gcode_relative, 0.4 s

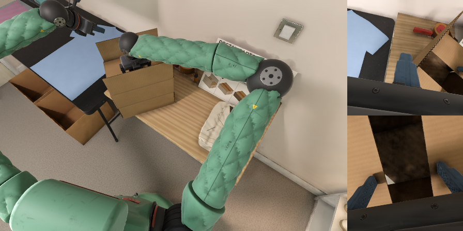R 724 24 1036, 24 11 -97, 42 -91 0, 110. L 834 186 1176, 59 -39 -71, -55 -83 0, 0. Camera 118 -226 1703, 48 6 -87, 9 -100 -2

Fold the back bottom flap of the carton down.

T1 G91 G1 X-0.1 Y-0.3 Z0.1
T2 G91 G1 X10.6 Y8.6 Z-47.3 A0.1 B-0.1 C0.1 S0.0
